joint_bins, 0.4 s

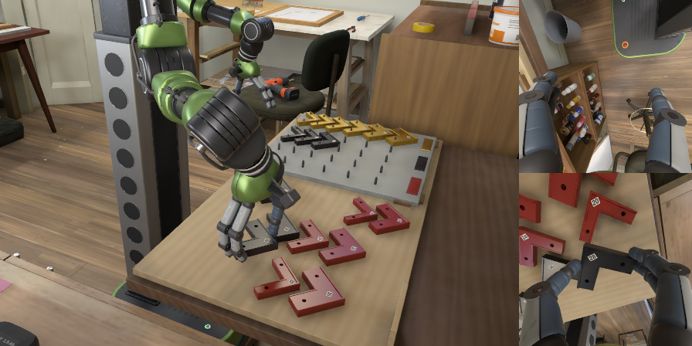R joints 43 18 83 40 -113 79, 469 -495 964, 0 -1 -100, -33 -94 1, 70, tips 0 -44 146, 12 41 147, -12 47 146. L joints -11 -51 133 1 -106 -3, 136 201 918, 26 -9 -96, -94 22 -27, 126, tips 0 75 145, 12 -74 147, -12 -74 147. Torso joints 762. Base. Camera 713 -1052 1420, -35 81 -48, 91 41 3

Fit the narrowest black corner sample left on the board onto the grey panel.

95 100 167 134 141 164 112 128 128 128 128 128 128 128 128 128 127 128 128 128 128 129 255 128 128 128 128 128 128 128 128 128 128 128 128 128
